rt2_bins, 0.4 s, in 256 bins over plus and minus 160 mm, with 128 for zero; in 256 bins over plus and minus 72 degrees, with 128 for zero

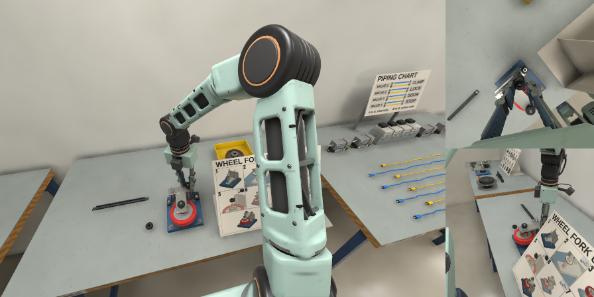R 476 148 137, 0 0 -100, -47 -89 0, 26. Base. Camera 2 115 716, 73 -17 -66, -23 -97 0

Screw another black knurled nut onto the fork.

0 128 127 128 128 128 40 226 128 128 128
